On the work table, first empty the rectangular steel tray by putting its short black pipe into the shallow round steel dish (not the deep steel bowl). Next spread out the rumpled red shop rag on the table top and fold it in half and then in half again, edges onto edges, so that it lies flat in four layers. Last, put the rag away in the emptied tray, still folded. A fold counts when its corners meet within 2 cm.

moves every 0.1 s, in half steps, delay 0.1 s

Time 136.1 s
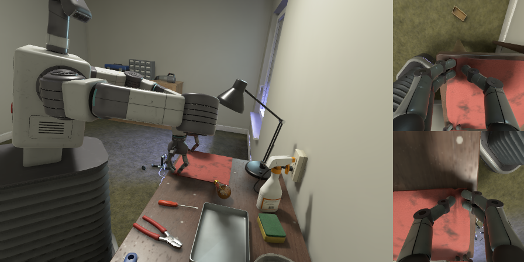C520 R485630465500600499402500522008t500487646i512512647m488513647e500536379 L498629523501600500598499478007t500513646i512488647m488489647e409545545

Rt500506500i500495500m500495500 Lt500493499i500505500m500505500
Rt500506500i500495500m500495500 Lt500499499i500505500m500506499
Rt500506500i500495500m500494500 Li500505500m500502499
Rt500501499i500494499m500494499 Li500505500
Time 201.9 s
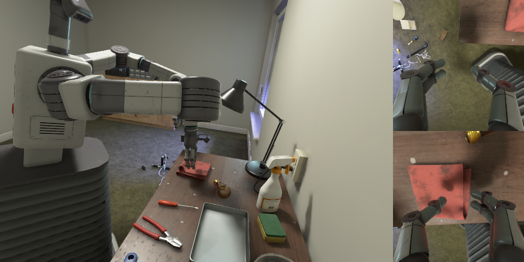C520 R503616460514599497478500402045t500468645i512531646m488531646e499525374 L478596533507600499479500402049t500533645i512468646m488468646e387515563

R511506498501500504500t500503500i500498500
R523514496503500509500t500512497i500491498m500491498
R532520493502500511500t500503500i500497500m500497500
R538524492502500513500t500509498i500492499m500493499
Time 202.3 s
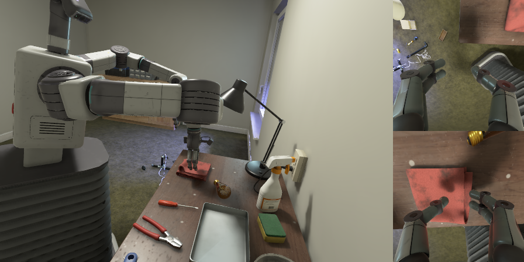C520 R506619460510600498478500402033t500475644i512526646m488526646e499527373 L478596533507600499479500402049t500533645i512468646m488468646e387515563

R536522494504500513500t500497501i500501501m500501501 L498496500
R527516497502500511500t500497501
R517510497501500506500
R506502499
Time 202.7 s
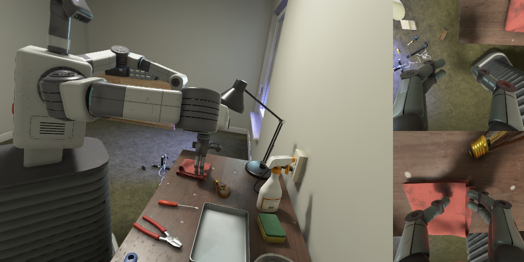C520 R513623459501600499478500402033t500474645i512525646m488525646e499531372 L478596533507600499479500402049t500533645i512468646m488468646e387514563

R500498498502500500500
hold
hold
R496500501498500500500
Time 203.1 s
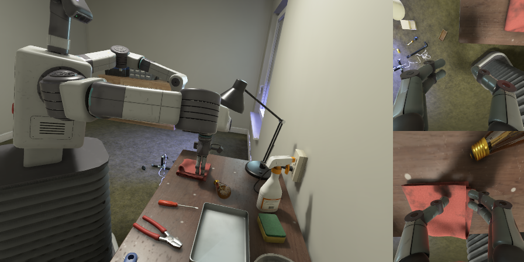C520 R514624459500600500479501402035t500473645i512526646m488526646e499532371 L478596533507600499479500402049t500533645i512468646m488468646e387514563

R496504501496500501500
R496508501494500501500
R494510501494500501500
R494508501494500501500
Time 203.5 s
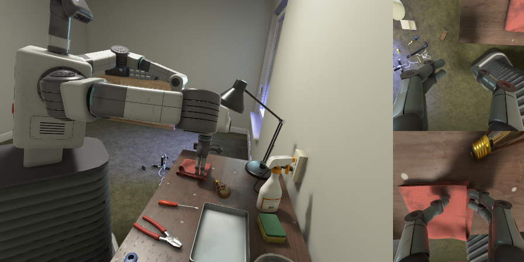C520 R513625459500600497479497402035t500473645i512526646m488526646e500532373 L478596533507600499479500402049t500533645i512468646m488468646e387514563

R496504501
R496502501498500500500
hold
R498498500
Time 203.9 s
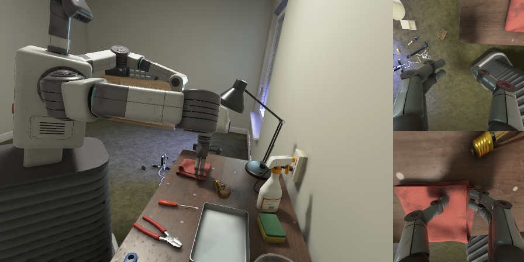C520 R513627459499600495479495402035t500473645i512526646m488526646e500533375 L478596533507600499479500402049t500533645i512468646m488468646e387514563

hold
Rt500502500i500498500m500498500
R498498502t500504500i500495500m500495500
R497498504498500500500t500504500
R499496506t500504500i500495500m500495500
R499496506t500504500i500495500m500495500
